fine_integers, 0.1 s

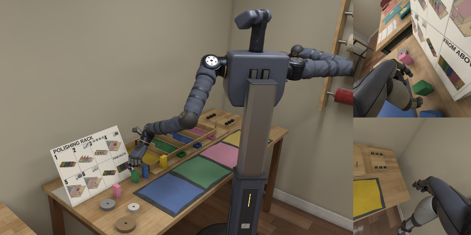R 420 -321 497, 0 0 -100, 100 0 0, 96, tips 15 -12 123, 21 106 124, 4 106 125, -13 107 122, -28 104 102. L -26 612 93, 0 0 -100, 76 -65 0, 37, tips 15 -11 124, 15 -82 126, 6 -43 74, -10 -40 66, -22 -39 59. Base. Camera -1539 505 1009, 92 -7 -38, -6 -100 4
41979,-32088,49744,-22217,-22210,-1,9600,1495,-1198,12308,2111,10565,12424,395,10619,12530,-1254,10669,12163,-2815,10436,10223,-2606,61235,9280,-28484,-13204,-11,3651,1540,-1110,12423,1527,-8183,12559,638,-4340,7402,-998,-3994,6617,-2155,-3943,5933,0,0,0

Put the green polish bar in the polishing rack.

41986,-32049,49750,-22219,-22210,-4,9600,1493,-1193,12310,2112,10562,12425,393,10616,12531,-1256,10666,12164,-2816,10434,10224,-2666,61313,9075,-28473,-13204,-21,3320,1540,-1510,12423,1527,-7783,12559,639,-4348,7371,-1000,-3986,6618,-2145,-3944,5939,18,1,2
